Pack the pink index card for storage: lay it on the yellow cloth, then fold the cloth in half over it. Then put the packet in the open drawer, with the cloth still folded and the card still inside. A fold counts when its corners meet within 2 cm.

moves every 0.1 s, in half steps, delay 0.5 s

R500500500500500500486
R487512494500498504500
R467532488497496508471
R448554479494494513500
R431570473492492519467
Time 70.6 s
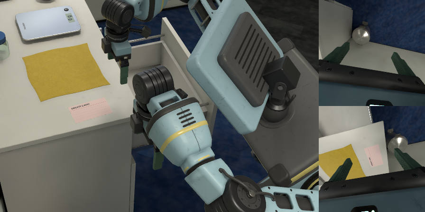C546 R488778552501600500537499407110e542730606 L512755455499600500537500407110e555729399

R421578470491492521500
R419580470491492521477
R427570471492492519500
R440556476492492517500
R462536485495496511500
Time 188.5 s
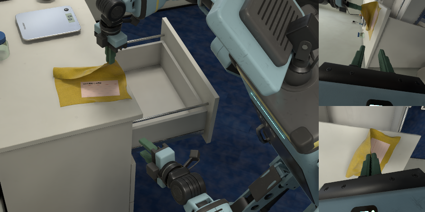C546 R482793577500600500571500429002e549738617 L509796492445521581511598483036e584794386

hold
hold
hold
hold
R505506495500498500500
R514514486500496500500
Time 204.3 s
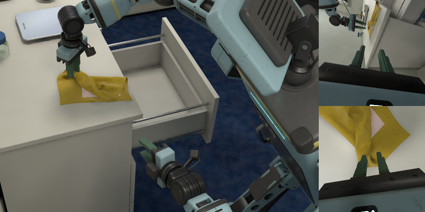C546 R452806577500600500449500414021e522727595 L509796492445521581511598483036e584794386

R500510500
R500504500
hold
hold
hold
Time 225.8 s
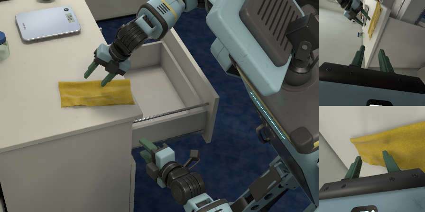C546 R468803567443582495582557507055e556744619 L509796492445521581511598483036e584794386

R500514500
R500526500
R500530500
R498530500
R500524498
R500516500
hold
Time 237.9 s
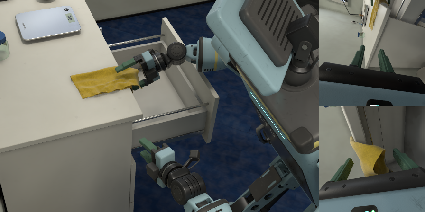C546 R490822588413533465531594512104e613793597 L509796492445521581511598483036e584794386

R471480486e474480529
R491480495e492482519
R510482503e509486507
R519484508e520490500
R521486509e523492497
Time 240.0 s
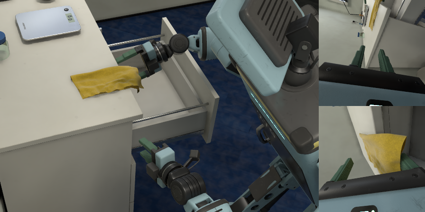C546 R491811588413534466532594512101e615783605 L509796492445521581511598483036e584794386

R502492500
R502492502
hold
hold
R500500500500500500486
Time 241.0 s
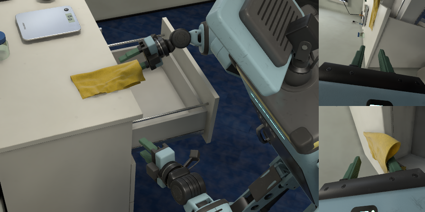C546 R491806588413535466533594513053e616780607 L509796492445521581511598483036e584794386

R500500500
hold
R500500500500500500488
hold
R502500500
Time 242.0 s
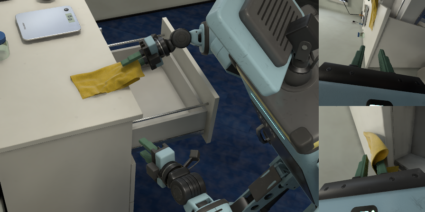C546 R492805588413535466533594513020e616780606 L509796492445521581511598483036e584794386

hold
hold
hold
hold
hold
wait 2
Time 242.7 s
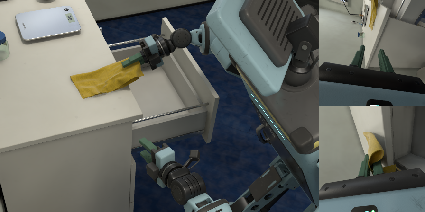C546 R492805588413535466533594513003e616780606 L509796492445521581511598483036e584794386

R496494500503500494500
R492486497506500487500
R489476493509498477500e469454538
R485466492512500467500e453462537
R479460493515502458500
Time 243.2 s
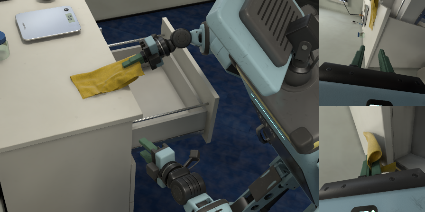C546 R492805588413535466533594513003e616780606 L509796492445521581511598483036e584794386

R475458493518502452500
R469458488520500450500
R467460488520500450500
R466460486518500450500
R464462485518502452500
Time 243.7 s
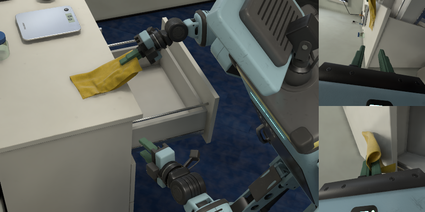C546 R489799587422554469550584520003e605768616 L509796492445521581511598483036e584794386

R464456485517502458500
R467450488515504462500
R471442490510506469500
R475438493507510477500
R480438498506512483500
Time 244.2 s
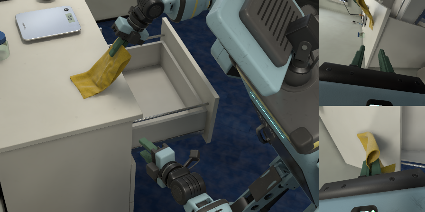C546 R480788584455587482581549532003e572749623 L509796492445521581511598483036e584794386

R486440500506514487500
R492454501503512490500
R494470501501508494500
R498486502500504498500
hold
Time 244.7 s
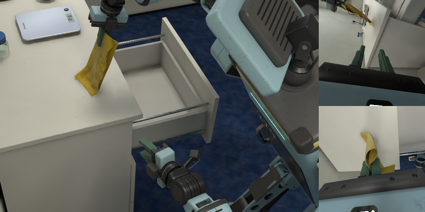C546 R472774581481598493593520530003e549736617 L509796492445521581511598483036e584794386

R500500500
hold
hold
hold
hold
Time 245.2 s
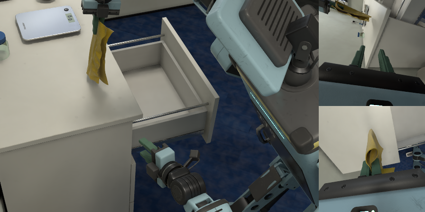C546 R470765582487599497596513523003e544732614 L509796492445521581511598483036e584794386

hold
hold
hold
hold
hold
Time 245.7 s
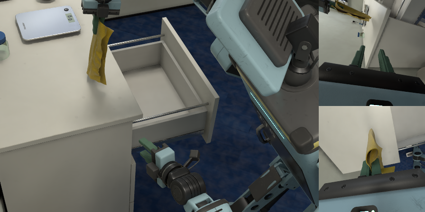C546 R470765582487599497596514523003e544732614 L509796492445521581511598483036e584794386

hold
hold
hold
hold
R507500507500508500500
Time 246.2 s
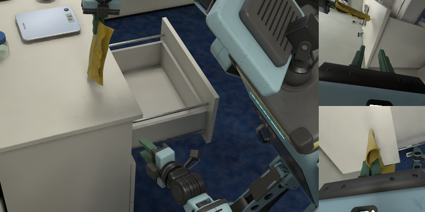C546 R470765582487599497596514523003e544732614 L509796492445521581511598483036e584794386

R516500516500516500500
R533498530500526500500
R545498542500536500500
R554498553500546500500
R557500559500552498500
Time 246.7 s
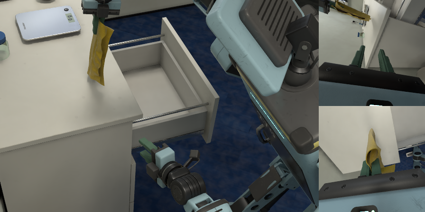C546 R470765582487599497596514523003e545733615 L509796492445521581511598483036e584794386

R557504563500554498500e550528518
R552508565500552500500
R546512570502552502500
R542514572502554502500
R540518571502552502500e545520508
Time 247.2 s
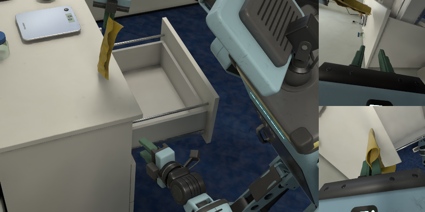C546 R481764592486599501599514491003e556740620 L509796492445521581511598483036e584794386

R536526569502550502500e547508508
R526540566504548502500e542508505
R516554562504544500500e532512502
R505572557502538502500e528512501
R498586552502534502500e522512501
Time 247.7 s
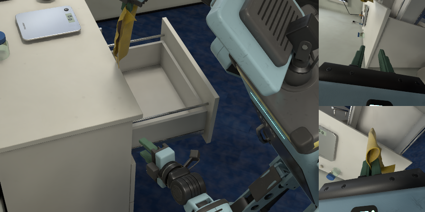C546 R494767611487599509582516445003e569747623 L509796492445521581511598483036e584794386

R496592548504530502500e514510500
R495592544504528502500e510508499
R494590535504520502500e504510499
R493588527504512502500e498514498
R494578517506506503500e496512498
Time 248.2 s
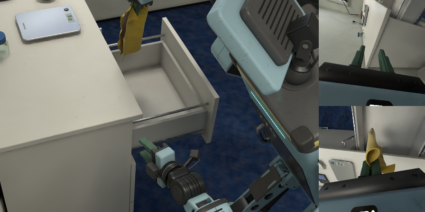C546 R499782627491598516553518417003e578750624 L509796492445521581512598482036e584794386

R495568511
R497548506502500502500
R498530504502500502500
R500514502
hold
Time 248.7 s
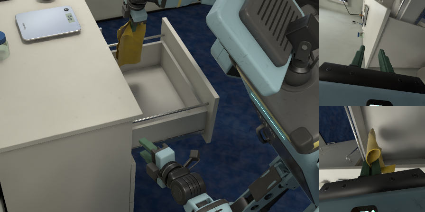C546 R498806637493598521536522409003e578753623 L509796492445521581511598483036e584794386

R500500500
hold
hold
hold
hold
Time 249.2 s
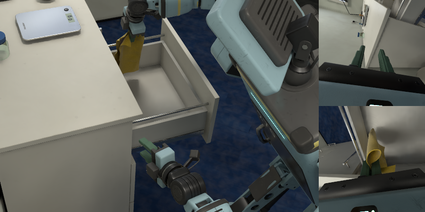C546 R497816639492597523536524410003e578754623 L509796492445521581511598483036e584794386

hold
hold
hold
hold
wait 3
R500520498
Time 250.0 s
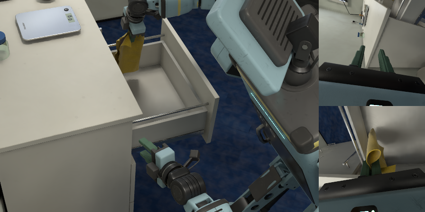C546 R497816639492597523536524410003e578754623 L509796492445521581511598483036e584794386

R501540494
R504550486502500502500
R509548477506500503500
R517540462508500503500
R520530450508500503500
R523524444510500503500
R523522442510502503500
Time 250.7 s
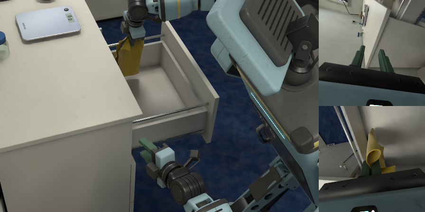C546 R497823637491597523536525410003e577754623 L509796492445521581511598482036e584794386

R521524442509500505500e502498500
R521526444509500505500
R521528444508500503500
R521528444508500503500
R521530448510500503500
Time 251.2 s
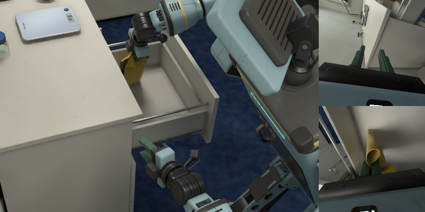C546 R503831624489594531535533412003e581756623 L509796492445521581511598483036e584794386

R518532452510500503500
R515536458506500503500
R513536463504500502500
R509532475504500502500e460494495
R506526487e468498494
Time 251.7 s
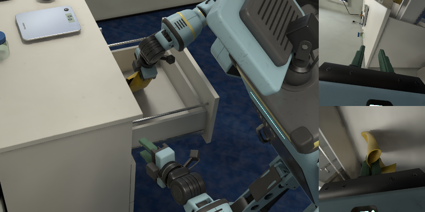C546 R509839609485591539533542416003e577756622 L509796492445521581511598482036e584794386

R503516494
R502504498500500500500
hold
R500500500
hold
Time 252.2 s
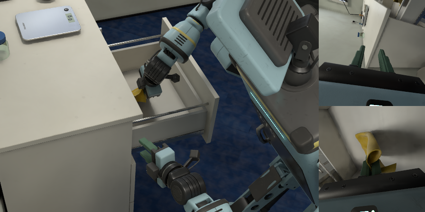C546 R512847601483588544532547418003e568756621 L509796492445521581511598483036e584794386

hold
hold
hold
R503506492500500500522
R506512485500500500536
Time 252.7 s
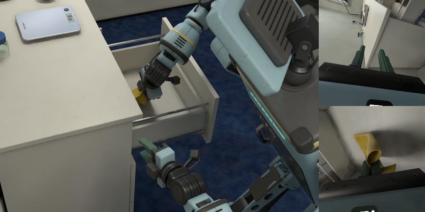C546 R512848601483588543532547418003e567756621 L509796492445521581511598483036e584794386

R509518479498500500500
R509526475496500498522
R511532475496500498500
R509532479496500500503
R506530485498500500500
R503524490
R503514494
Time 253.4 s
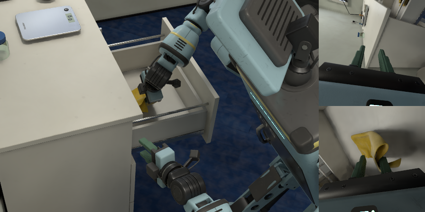C546 R513851597483589543533546417045e566759620 L509796492445521581511598482036e584794386

hold
hold
hold
R501502504498500500500
R507504509498500500503
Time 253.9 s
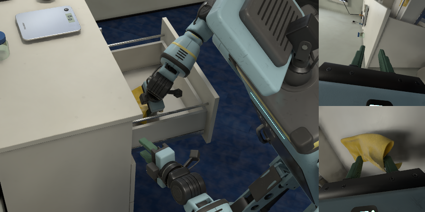C546 R515859593484590541533544416050e568768617 L509796492445521581511598482036e584794386

R514508514496500498500
R518510518492500497505
R519512523490500497500
R518512520490500497500
R514510516492500497500
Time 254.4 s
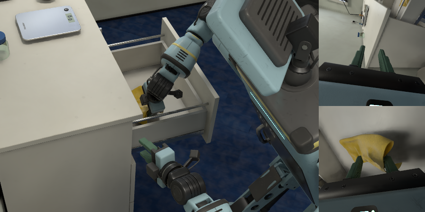C546 R516859594484590540533543416050e568766618 L509796492445521581511598483036e584794386

R509508511494500497500
hold
hold
hold
R505502505500500496500
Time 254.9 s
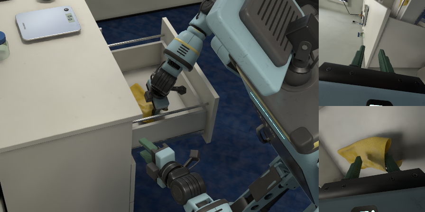C546 R521862599487593533534536413055e570760620 L509796492445521581511598483036e584794386

R511504511501500490503
R518506520504500482500
R523508525505500476500
R523510525505500474500
R521510525503502476500
R518508520502502482500
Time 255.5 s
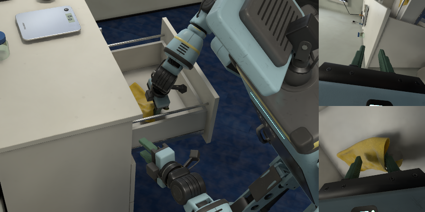C546 R522863600490594532535534413055e569759620 L509796492445521581511598483036e584794386

R512506514501502488500
R507504505
R502500502500500498500
hold
R500500500
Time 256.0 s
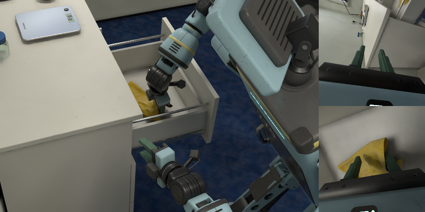C546 R527865607509593536541529414058e566760619 L509796492445521581511598483036e584794386

R500502498500498500512
R497504494500490502500
R491506489497480506522
R486506486495474509500
R480506483492474513508
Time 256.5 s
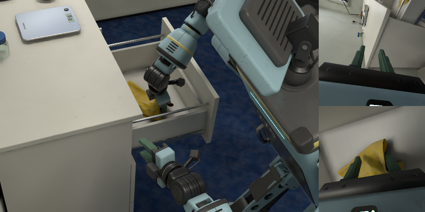C546 R529866608513592536542528414058e565760619 L509796492445521581511598483036e584794386

R476504483492480515500
R480500485493484511500
R487500490495490507500
hold
R500500500
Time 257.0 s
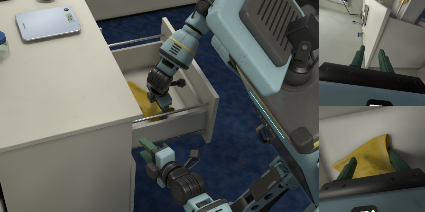C546 R526867605501594534554528421090e566759620 L509796492445521581511598483036e584794386

hold
hold
R494500497498502502500
R487500492495500505500
R480502485495500509500
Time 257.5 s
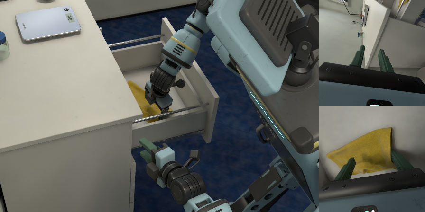C546 R523868603493595530559529424090e566758620 L509796492445521581511598483036e584794386

R476502479493500511500
R475502477491500511500
R476502479491500509500
R480500483493500507500
R487500488495500505500
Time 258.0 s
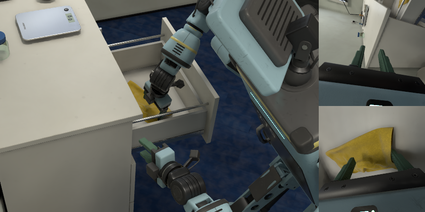C546 R520868601489595528557529423090e567759620 L509796492445521581511598483036e584794386

R495500493
R498500498498500500500
hold
hold
R501500494496504498500
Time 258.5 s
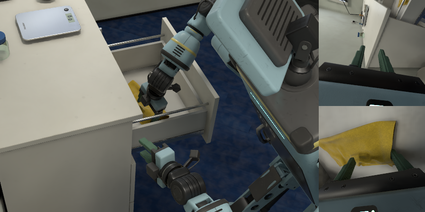C546 R515868596482596521555528421090e568762619 L509796492445521581511598483036e584794386

R504496486491510493494
R507486477484516486500
R508472469480520483494e471466503
R508458467480522485500
R508452469481522488500
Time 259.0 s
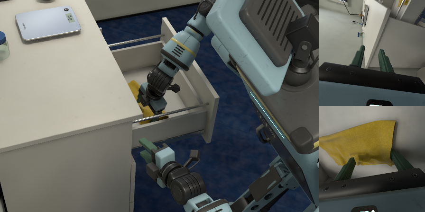C546 R515868595483596520554526420090e568762619 L509796492445521581511598483036e584794386

R507458477487516490500
R506470485493510495500
R503484492
R500494500498502500500
hold
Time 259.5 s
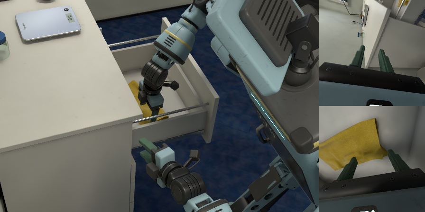C546 R517859588497600505541506409080e562752620 L509796492445521581511598483036e584794386

R500502500
hold
hold
R490502515500496500500
R480504534502490502500
